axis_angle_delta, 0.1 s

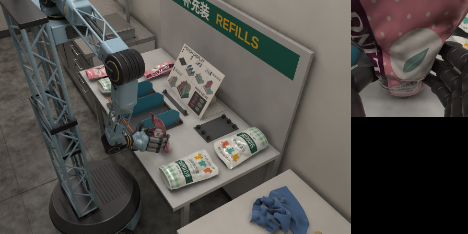R 302 -392 93, 94 -8 -33, -8 -100 2, 61, tips 0 -50 176, 30 37 179, 0 35 179, -30 31 179. Camera -361 -1431 1301, 44 61 -66, 81 -59 0

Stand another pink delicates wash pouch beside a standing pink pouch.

position: 0.0 0.0 -0.1; rotation: 0.80 0.58 -0.15 0.1; gripper: 4.6; thumb: 0.0 0.8 -0.1; index: 0.0 -0.3 -0.1; middle: 0.0 -0.7 -0.1; ring: 0.0 -0.4 -0.1
